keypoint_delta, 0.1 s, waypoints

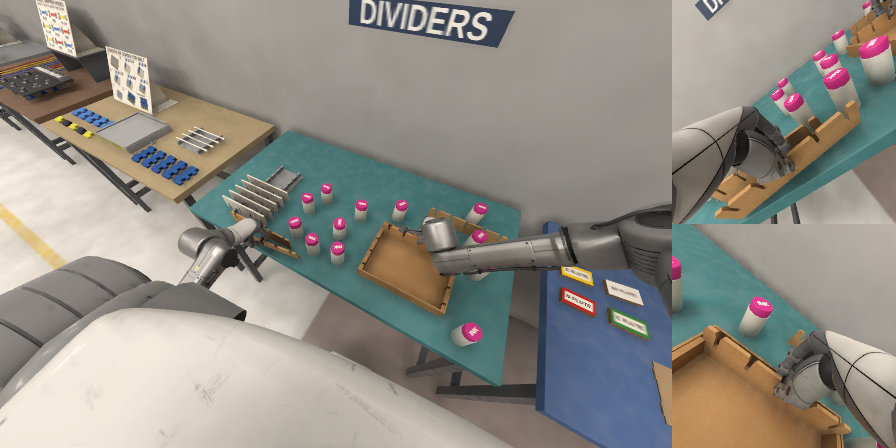R 300 676 427, 1 100 2, 46 -3 89, 3, tips 17 43 134, 26 63 136, 7 62 135, -11 44 71. L -262 673 421, 11 98 18, -49 21 -85, 1, tips 17 -44 134, 24 -62 135, 6 -60 134, -11 -43 71. Base. Camera 734, 0 80 59, 100 0 0

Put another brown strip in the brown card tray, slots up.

R500500499503500505498500498t500501499i500500500m500499500r499500500 L499484500503498504499500497t502490497i500506498m500505498r500500499 B500501500
